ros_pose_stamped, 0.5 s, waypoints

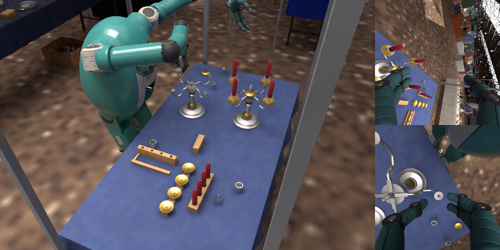R 235 168 987, -7 3 -100, -87 49 8, 36, tips 0 -28 146, 12 26 146, -12 26 146. L 558 233 1276, 75 -52 -42, 20 -43 88, 103, tips 0 61 146, 12 -59 147, -12 -59 147. Base. Camera 872 -1184 1883, -31 69 -66, 92 39 -2
right_pose: {position: {x: 0.2346, y: 0.1681, z: 0.9874}, orientation: {x: 0.506, y: -0.862, z: -0.032, w: 0.025}}
right_gripper: {position: 0.0364}
right_thumb: {thumb_x: 0.0000, thumb_y: -0.0276, thumb_z: 0.1458}
right_index: {index_x: 0.0115, index_y: 0.0261, index_z: 0.1463}
right_middle: {middle_x: -0.0115, middle_y: 0.0258, middle_z: 0.1465}
left_pose: {position: {x: 0.5577, y: 0.2334, z: 1.2760}, orientation: {x: 0.788, y: 0.297, z: 0.307, w: 0.444}}
left_gripper: {position: 0.1029}
left_thumb: {thumb_x: 0.0000, thumb_y: 0.0611, thumb_z: 0.1457}
left_index: {index_x: 0.0115, index_y: -0.0593, index_z: 0.1470}
left_middle: {middle_x: -0.0115, middle_y: -0.0586, middle_z: 0.1468}
base: {forward: 0.0000, left: 0.0000, turn_left: 0.000}

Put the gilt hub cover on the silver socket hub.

right_pose: {position: {x: 0.2615, y: 0.0951, z: 1.0093}, orientation: {x: 0.564, y: -0.825, z: -0.030, w: 0.026}}
right_gripper: {position: 0.0267}
right_thumb: {thumb_x: 0.0000, thumb_y: -0.0188, thumb_z: 0.1432}
right_index: {index_x: 0.0115, index_y: 0.0204, index_z: 0.1452}
right_middle: {middle_x: -0.0115, middle_y: 0.0200, middle_z: 0.1453}
left_pose: {position: {x: 0.5577, y: 0.2333, z: 1.2759}, orientation: {x: 0.788, y: 0.297, z: 0.307, w: 0.443}}
left_gripper: {position: 0.0708}
left_thumb: {thumb_x: 0.0000, thumb_y: 0.0476, thumb_z: 0.1456}
left_index: {index_x: 0.0115, index_y: -0.0386, index_z: 0.1391}
left_middle: {middle_x: -0.0115, middle_y: -0.0392, middle_z: 0.1410}
base: {forward: 0.0000, left: 0.0001, turn_left: 0.000}
